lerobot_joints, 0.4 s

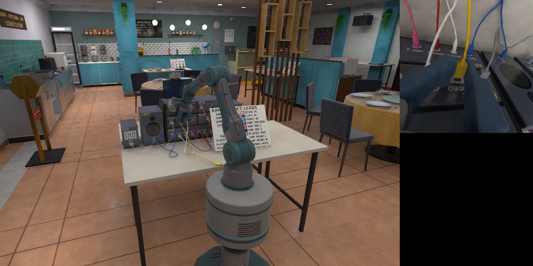R joints -17 27 91 17 46 0, 632 232 965, 22 28 -93, -14 96 25, 18. Torso joints 65. Base. Camera -1000 402 1511, 92 -18 -36, -20 -98 -1
{"j1.pos": -16.5, "j2.pos": 26.5, "j3.pos": 90.9, "j4.pos": 16.5, "j5.pos": 46.3, "j6.pos": 0.4, "grip.pos": 20, "t1.pos": 64.7, "forward.pos": 0.0, "left.pos": 0.0, "turn_left.pos": 0.0}

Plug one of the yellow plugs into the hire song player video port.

{"j1.pos": -16.4, "j2.pos": 26.8, "j3.pos": 90.4, "j4.pos": 16.5, "j5.pos": 46.5, "j6.pos": 0.3, "grip.pos": 0, "t1.pos": 64.8, "forward.pos": 0.0, "left.pos": 0.0, "turn_left.pos": 0.0}
